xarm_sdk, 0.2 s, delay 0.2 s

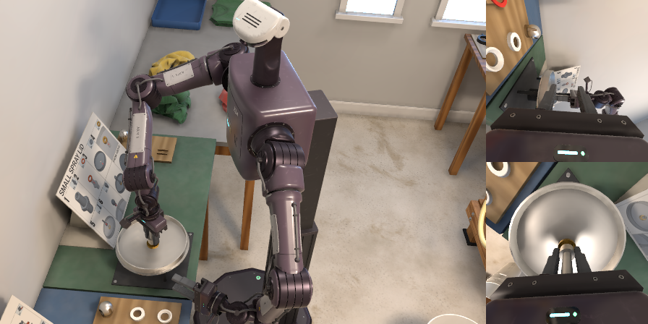R 395 8 114, 0 -1 -100, 54 -84 0, 29. L 347 227 160, 74 -67 0, 0 0 100, 41. Base. Camera 440 1072 1476, -22 -69 -69, -97 25 5
right.set_servo_cartesian([394.8, 7.6, 114.0, 179.8, 0.2, 32.9])
right.set_gripper_position(221)
left.set_servo_cartesian([347.2, 226.8, 160.5, 89.9, 0.0, 47.7])
left.set_gripper_position(316)
base.move(0.0, 0.0, 0.0)

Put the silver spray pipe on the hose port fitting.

right.set_servo_cartesian([394.9, 8.7, 110.4, 180.0, 0.0, -14.3])
right.set_gripper_position(3)
left.set_servo_cartesian([347.5, 227.4, 160.4, 89.9, 0.0, 47.7])
